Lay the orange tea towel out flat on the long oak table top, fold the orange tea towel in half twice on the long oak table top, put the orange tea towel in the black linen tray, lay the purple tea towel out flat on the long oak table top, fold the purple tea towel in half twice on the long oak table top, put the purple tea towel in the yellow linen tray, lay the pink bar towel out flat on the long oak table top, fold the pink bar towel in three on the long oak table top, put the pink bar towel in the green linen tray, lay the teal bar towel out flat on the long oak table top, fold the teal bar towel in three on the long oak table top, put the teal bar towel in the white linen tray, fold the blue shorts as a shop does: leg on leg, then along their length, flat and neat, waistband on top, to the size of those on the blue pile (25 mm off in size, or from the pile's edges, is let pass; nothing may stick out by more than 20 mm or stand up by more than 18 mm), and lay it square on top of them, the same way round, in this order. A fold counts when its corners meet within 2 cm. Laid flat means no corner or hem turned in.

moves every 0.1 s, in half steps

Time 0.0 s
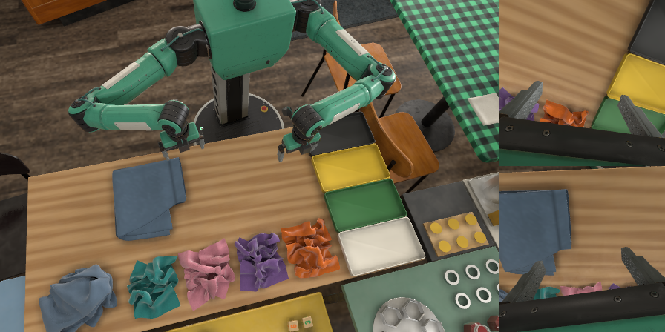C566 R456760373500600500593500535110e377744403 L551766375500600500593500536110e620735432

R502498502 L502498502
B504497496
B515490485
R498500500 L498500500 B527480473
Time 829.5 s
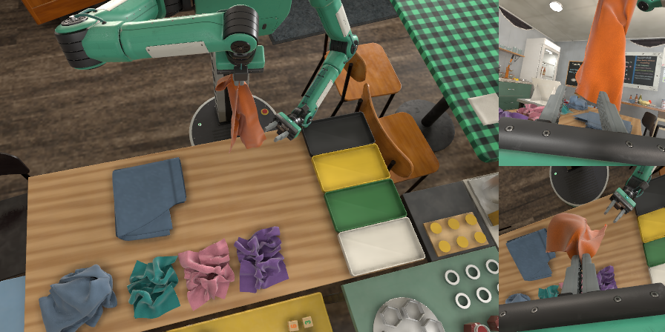C566 R501685388498598517600501506003e412653391 L530779402434458438431500573046e614777512

hold
hold
hold
L495492491e488506495
L490486481e479514492
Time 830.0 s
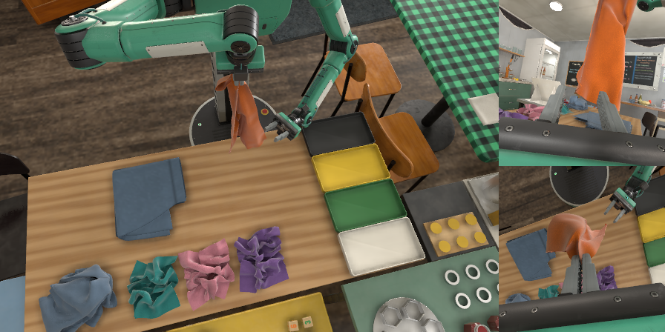C566 R501684388498599517600501506003e412653391 L530779401434457438431500573046e613777512

L488486475e473516489
L486486475e473516487
L482486478e477512484
L478484482e482508480
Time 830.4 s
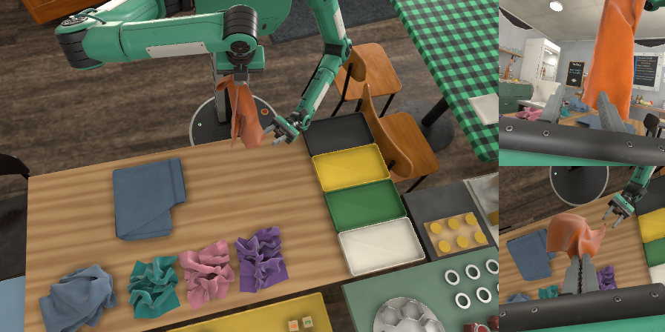C566 R501685388498598517600501506003e412653391 L527776395434457438431500573046e607780509

L478484482
L479484484
L487490491
L494494497
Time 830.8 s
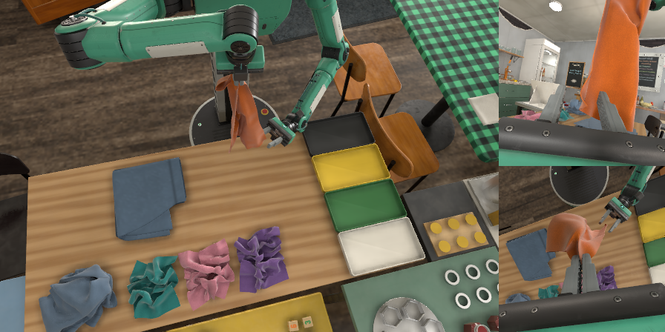C566 R501685388498598517600501506003e412653391 L523773392434457438431500573046e605781506

hold
hold
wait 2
L502500502
hold
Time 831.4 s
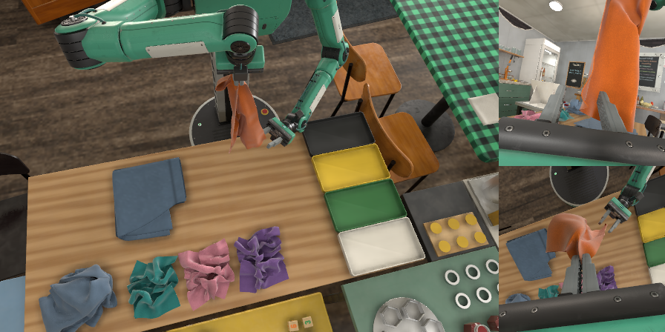C566 R501685388498598517600501506003e412653391 L523773391434458438431500573046e605782506

hold
hold
L500498502500500500497
L500498502500500500496
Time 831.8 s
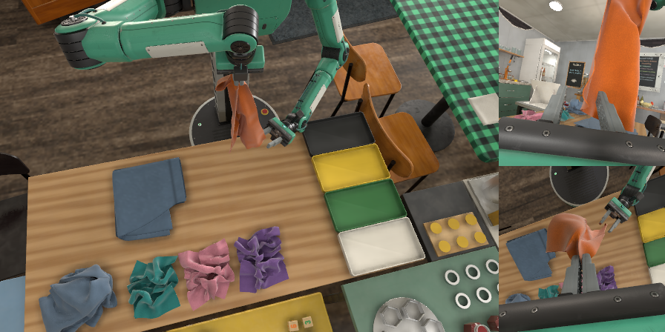C566 R501685388498598517600501506003e412653391 L523773391434458438431500573042e605781506

L500498502500500500497
hold
L500498502500500500497
hold
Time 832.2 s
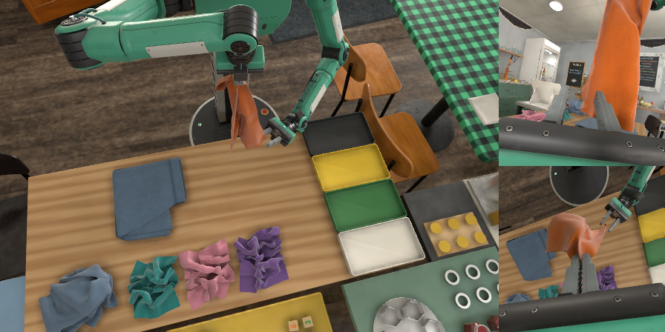C566 R501685388498598517600501506003e412653391 L523773391434458438431500573037e605781506

L500498502500500500497
hold
L500500502500500500497
hold
